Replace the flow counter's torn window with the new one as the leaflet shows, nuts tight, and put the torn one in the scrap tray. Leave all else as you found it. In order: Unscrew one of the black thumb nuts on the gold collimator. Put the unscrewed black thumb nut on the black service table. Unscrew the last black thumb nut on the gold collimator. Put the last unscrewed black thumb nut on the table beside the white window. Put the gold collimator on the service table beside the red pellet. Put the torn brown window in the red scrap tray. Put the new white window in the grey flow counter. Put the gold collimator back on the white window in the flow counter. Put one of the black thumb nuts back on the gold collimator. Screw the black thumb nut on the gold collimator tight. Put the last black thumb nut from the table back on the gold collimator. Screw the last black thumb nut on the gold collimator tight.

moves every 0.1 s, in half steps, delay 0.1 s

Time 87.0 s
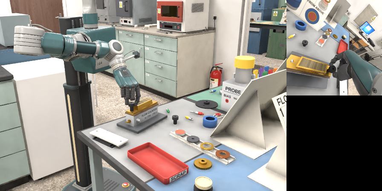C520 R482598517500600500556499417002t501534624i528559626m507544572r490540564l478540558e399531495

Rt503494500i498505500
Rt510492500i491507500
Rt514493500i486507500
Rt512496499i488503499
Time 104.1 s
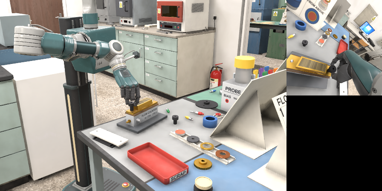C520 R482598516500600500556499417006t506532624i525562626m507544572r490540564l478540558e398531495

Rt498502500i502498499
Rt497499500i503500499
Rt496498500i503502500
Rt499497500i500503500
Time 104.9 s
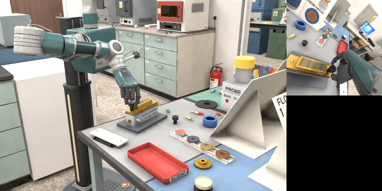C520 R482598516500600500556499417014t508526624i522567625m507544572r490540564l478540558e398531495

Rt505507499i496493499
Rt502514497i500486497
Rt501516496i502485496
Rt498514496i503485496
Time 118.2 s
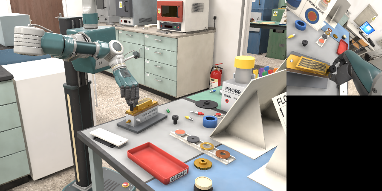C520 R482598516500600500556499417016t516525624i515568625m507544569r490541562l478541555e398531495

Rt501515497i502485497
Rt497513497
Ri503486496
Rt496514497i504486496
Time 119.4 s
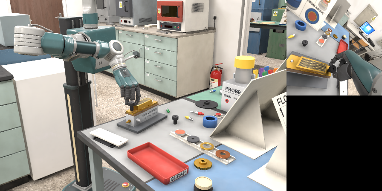C520 R482598516500600500556499417001t502535624i529559625m507544569r490541562l478541555e398531495

Rt497497500i503503500
Rt503494500i498506500
Rt511491500i490508500
Rt516492500i485507500
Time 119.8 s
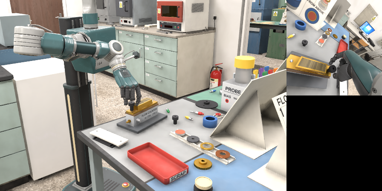C520 R482598516500600500556500417008t501530624i530564625m507544569r490541562l478541555e398531495

Rt514496500i487503500
Rt508503499i493496499
Rt503511498i499489498
Rt501515497i501485497
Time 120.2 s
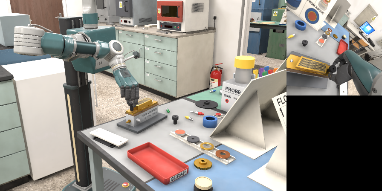C520 R482598516500600500556499417014t516527624i515567625m507544569r490541562l478541555e398531495

Rt498513497i502486497
Rt497513497
Rt496513497i503486496
Rt496514497i504486496
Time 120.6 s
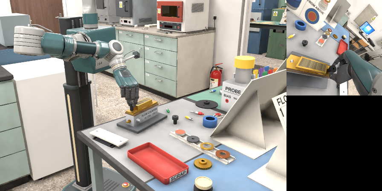C520 R482598516500600500556499417011t515529624i515565625m507544569r490541562l478541555e398531495

Rt497515497i505485496
Rt497516497i505485496
Rt498517497i503484495
Rt500517497i501484495
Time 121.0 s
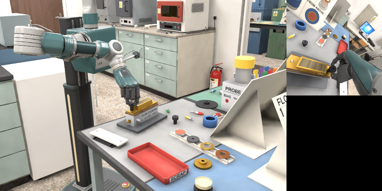C520 R482598516500600500556499417008t507531624i524563626m507544569r490541562l478541555e398531495

Rt502517497
Rt496502500i503497500
Rt495499500i504501500
Rt495498500i504502500
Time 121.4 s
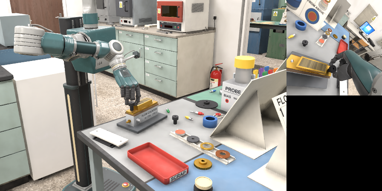C520 R482598516500600500556499417003t501534624i529560625m507544569r490541562l478541555e398531495

Rt500495500i500504500
Rt508492500i493507500
Rt515492500i486508500
Rt516494500i485506500
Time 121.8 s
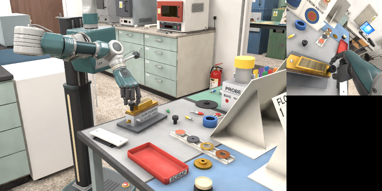C520 R482598516500600500556499417011t503528624i527565625m507544569r490541562l478541555e398531495

Rt511500499i491499499
Rt505508498i497491498
Rt501514497i501485497
Rt498514497i502485497
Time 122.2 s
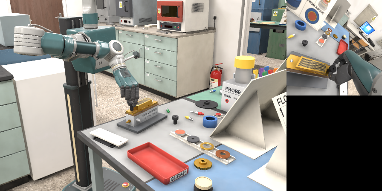C520 R482598516500600500556499417012t516528623i515566625m507544569r490541562l478541555e398531495

Rt497513497
Rt497513497i503486496
Rt497514497i504486496
Rt497515497i505485496
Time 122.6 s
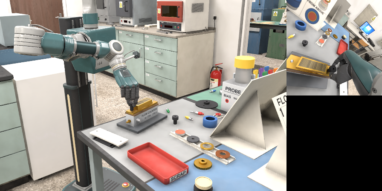C520 R482598516500600500556499417011t513528624i516565625m507544569r490541562l478541555e399531495

Rt497516497i505485496
Rt498517497i503484496
Rt500517497i502484495
Rt502517497i500484495
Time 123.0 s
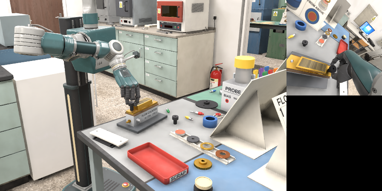C520 R482598516500600500556499417006t505532624i525562626m507544569r490541562l478541555e398531495

Rt496503500i503497500
Rt496500500i503500500
Rt495498500i503502500
Rt498497500i501503500
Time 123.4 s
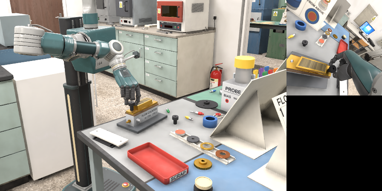C520 R482598516500600500556499417003t500534624i530560625m507544569r490541562l478541555e398531495

Rt505493500i496507500
Rt512492500i488508500
Rt517493500i485507500
Rt513497500i489502500
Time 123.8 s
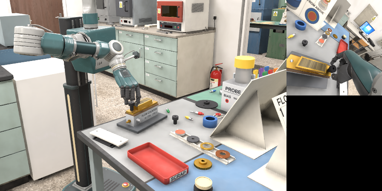C520 R482598516500600500556499417014t507527624i523567626m507544569r490541562l478541555e398531495

Rt507505499i495494499
Rt502512497i500487497
Rt501515497i502485497
Rt498513497i502486497
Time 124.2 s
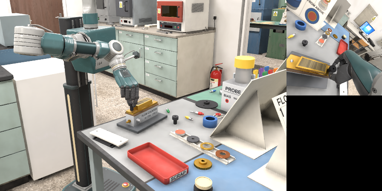C520 R482598516500600500556499417012t516528624i515565625m507544569r490541562l478541555e398531495

Rt497513497i502486496
Rt496514497i503486496
Rt496515496i504485495
Rt497516496i505485495
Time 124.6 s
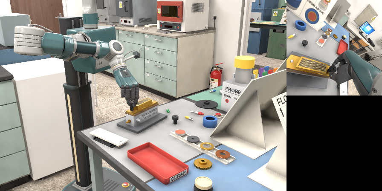C520 R482598516500600500556499417011t512529624i517565625m507544569r490541562l478541555e399531495

Rt498517497i504485496
Rt499517497i503484495
Rt501517498i501484496
Rt502516497
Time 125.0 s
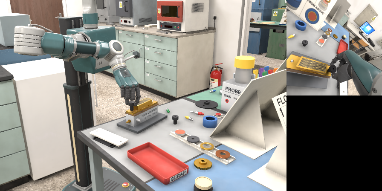C520 R482598517500600500556499417005t504533624i526561625m507544569r490541562l478541555e399531495

Rt496501500i502498500
Rt495498500i503502500
Rt496497500i503503500
Rt502495500i499506500
